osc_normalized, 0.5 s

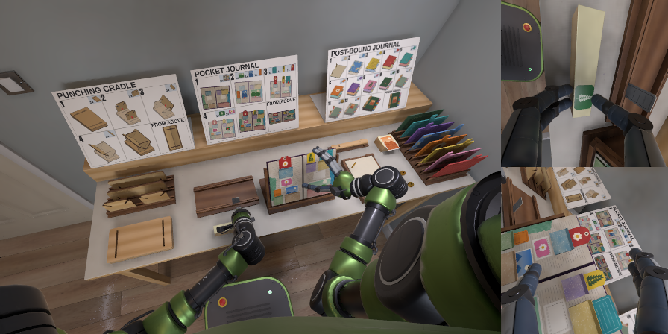R 462 -296 1035, 75 63 -19, 41 -24 88, 126, tips 0 -74 146, 12 73 147, -12 73 147. L 373 -27 866, 29 1 -96, 96 5 29, 27, tips 0 19 143, 12 -26 147, -12 -26 147. Base. Camera 99 -13 1704, 52 -9 -85, -18 -98 0

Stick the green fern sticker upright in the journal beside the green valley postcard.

[0.000, 0.000, 0.000, 0.000, 0.000, 0.000, -0.99, 0.000, 0.000, 0.000, 0.000, 0.000, 0.000, 0.000, 0.000, 0.000, -0.022, 0.002, 0.072, -0.016, 0.204, 0.000, -0.05, 0.000, 0.105, 0.004, 0.000, -0.069, -0.001, 0.000, -0.075, -0.001, 0.000, 0.000, 0.000]
